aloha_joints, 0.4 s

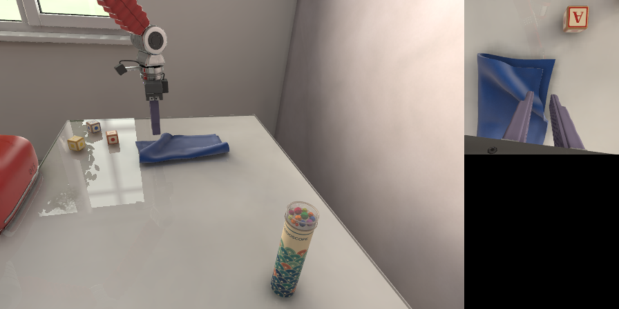R joints -29 30 109 0 41 26, 481 258 56, 0 0 -100, -6 100 0, 28. Camera 493 -580 455, 25 82 -51, 97 -25 7
[-0.512, 0.520, 1.902, -0.004, 0.719, 0.454, 0.22]

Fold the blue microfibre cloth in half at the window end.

[-0.527, 0.469, 1.998, -0.002, 0.680, 0.468, 0.22]
